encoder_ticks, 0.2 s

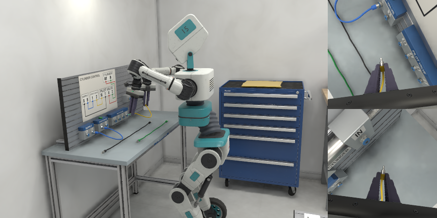R joints 98 49 -90 107 -94 95 -66, 482 -248 115, 16 -12 -98, -83 -56 -7, 13. L joints 117 10 -113 93 -76 76 -37, 481 33 115, 20 11 -97, 90 -41 14, 13. Torso joints 290. Base. Camera -382 1988 621, 30 -93 -22, -95 -30 -4
3166,2604,1020,3264,973,3126,1296,13,3381,2160,760,3102,1182,2910,1624,13,290,0,0,2048

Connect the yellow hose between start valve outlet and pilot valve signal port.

3173,2558,1039,3276,982,3123,1282,0,3400,2230,770,3166,1152,2889,1536,0,290,0,0,2048
